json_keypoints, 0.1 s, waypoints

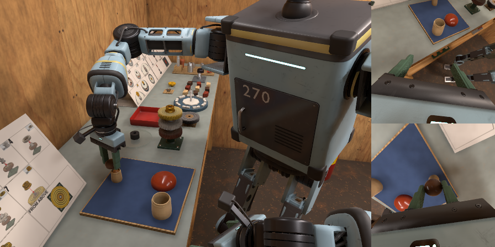R 453 -339 95, 0 0 -100, 23 -97 0, 43. L 456 111 153, -9 -71 -70, -99 13 0, 95. Base. Camera 755 336 638, -60 -63 -49, -73 68 1
{"right": {"points": [453.5, -338.5, 215.5, 446.0, -308.1, 95.5, 460.2, -369.1, 95.5]}, "left": {"points": [466.8, 196.5, 236.5, 398.9, 118.1, 153.1, 512.9, 103.7, 153.0]}, "base": [0.0, 0.0, 0.000]}

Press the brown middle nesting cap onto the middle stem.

{"right": {"points": [453.2, -338.6, 215.6, 447.1, -312.5, 95.7, 459.4, -363.6, 95.5]}, "left": {"points": [466.7, 195.8, 236.6, 398.8, 117.4, 153.2, 512.8, 103.0, 153.1]}}
